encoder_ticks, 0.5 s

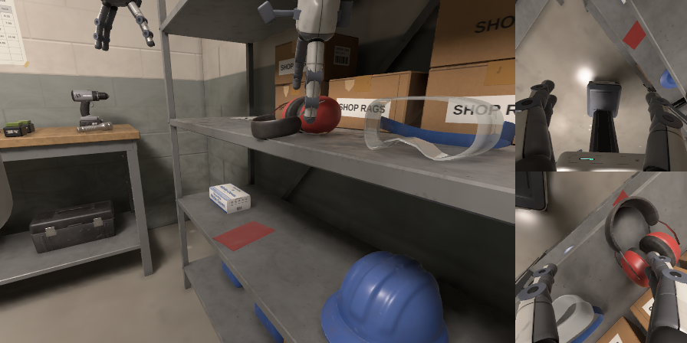R joints 37 101 37 17 -89 -46, 493 -414 1031, 34 11 -93, 92 16 36, 126, tips 0 -74 146, 12 73 147, -12 73 147. L joints -9 112 247 0 -112 99, 661 68 1174, 0 0 -100, 0 -100 0, 126, tips 0 75 145, 12 -74 147, -12 -74 147. Torso joints 660. Camera 40 -444 1018, 94 24 -26, 24 -97 -1
2471,3201,37,2244,1038,1527,126,0,-74,146,12,73,147,-12,73,147,1940,3323,247,2048,773,3180,126,0,75,145,12,-74,147,-12,-74,147,660

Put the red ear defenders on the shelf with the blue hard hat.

2527,3159,96,2421,1040,1878,126,0,-74,146,12,73,147,-12,73,147,1940,3322,247,2048,773,3180,126,0,75,145,12,-74,147,-12,-74,147,660
